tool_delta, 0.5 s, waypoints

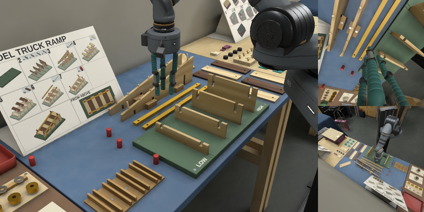R 17 479 943, 1 100 -1, 81 0 58, 36. Base. Camera 572, 0 50 87, 100 0 0

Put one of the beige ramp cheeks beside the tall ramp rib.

R626547479500501432500 B500500500
